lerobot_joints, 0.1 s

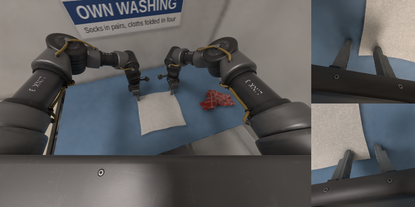R joints 90 -1 -128 53 -61 24 -133, 618 -113 814, -6 -1 -100, 97 22 -6, 43. L joints 91 9 -121 75 -61 12 -100, 563 128 814, -6 -2 -100, -97 -22 6, 43. Torso joints 733. Base. Head 0 57. Camera 117 0 1416, 54 0 -84, 0 -100 0
{"right_j1.pos": 89.5, "right_j2.pos": -1.3, "right_j3.pos": -128.0, "right_j4.pos": 52.6, "right_j5.pos": -60.5, "right_j6.pos": 24.3, "right_j7.pos": -133.2, "right_grip.pos": 39, "left_j1.pos": 90.8, "left_j2.pos": 9.3, "left_j3.pos": -121.1, "left_j4.pos": 75.3, "left_j5.pos": -60.6, "left_j6.pos": 12.1, "left_j7.pos": -99.5, "left_grip.pos": 39, "t1.pos": 733.2, "forward.pos": 0.0, "left.pos": 0.0, "turn_left.pos": 0.0, "pan.pos": 0.1, "tilt.pos": 57.2}

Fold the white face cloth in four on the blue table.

{"right_j1.pos": 89.1, "right_j2.pos": -1.2, "right_j3.pos": -128.1, "right_j4.pos": 52.7, "right_j5.pos": -60.4, "right_j6.pos": 24.1, "right_j7.pos": -133.2, "right_grip.pos": 35, "left_j1.pos": 90.6, "left_j2.pos": 9.3, "left_j3.pos": -121.1, "left_j4.pos": 75.4, "left_j5.pos": -60.6, "left_j6.pos": 12.0, "left_j7.pos": -99.4, "left_grip.pos": 35, "t1.pos": 732.3, "forward.pos": 0.0, "left.pos": 0.0, "turn_left.pos": 0.0, "pan.pos": 0.1, "tilt.pos": 57.2}
